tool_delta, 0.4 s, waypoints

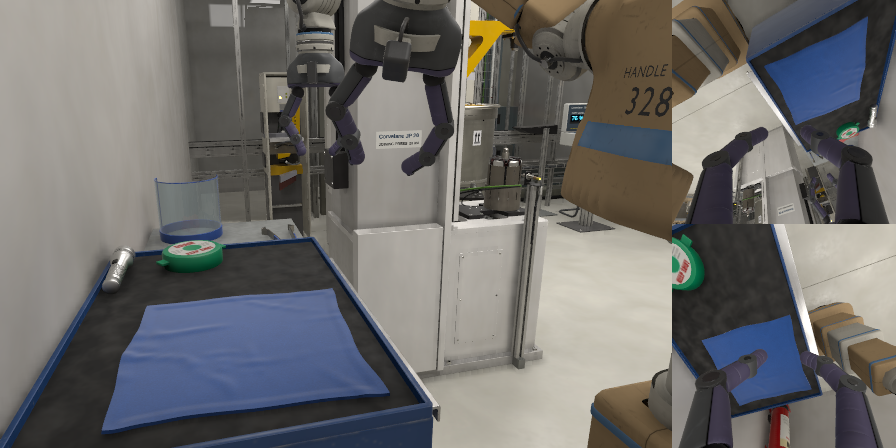R -32 90 800, 0 100 0, 99 0 -12, 37, tips 0 -28 146, 0 27 146. L 48 63 477, -10 91 41, -98 -17 13, 37, tips 0 27 146, 0 -26 147. Camera 355, 0 27 96, 100 1 0

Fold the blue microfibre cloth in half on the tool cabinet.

R491498502500500459501t500500500i500500500 L500517535498491453501t500500500i500499500
